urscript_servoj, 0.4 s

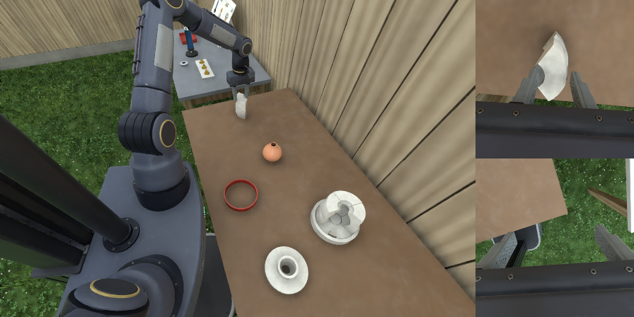R joints 19 8 -6 98 -19 66 -19, 375 -423 256, 0 0 -100, 0 -100 0, 110. L joints 71 33 27 83 -34 55 -107, 337 602 98, 0 0 -100, -96 -27 0, 43. Torso joints 585. Base. Camera 265 -208 681, 4 61 -79, 100 -8 -2
servoj([0.3362, 0.1381, -0.1120, 1.7148, -0.3280, 1.1550, -0.3328]) # right
rq_move(0) # right
servoj([1.2309, 0.5801, 0.4627, 1.4524, -0.5891, 0.9571, -1.8726]) # left
rq_move(154) # left
set_torso([0.585])
set_base([0.000, 0.000, 0.0000])

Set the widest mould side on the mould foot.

servoj([1.2273, 0.5842, 0.4602, 1.4523, -0.5921, 0.9545, -1.8688]) # left
rq_move(171) # left
set_base([0.000, 0.000, -0.0003])
